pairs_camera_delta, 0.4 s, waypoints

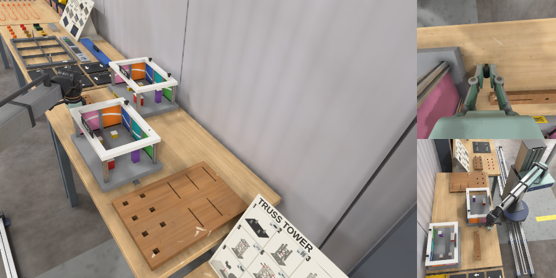R -588 -62 1241, -15 78 61, -60 -57 57, 12. Base. Camera 805, 15 -78 -61

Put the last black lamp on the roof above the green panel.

position x=+88 y=-109 z=-40 rotation rx=-3.6 ry=+18.8 rz=+14.9 grip=-6 | base forward=+0 left=+0 turn_left=+0.0
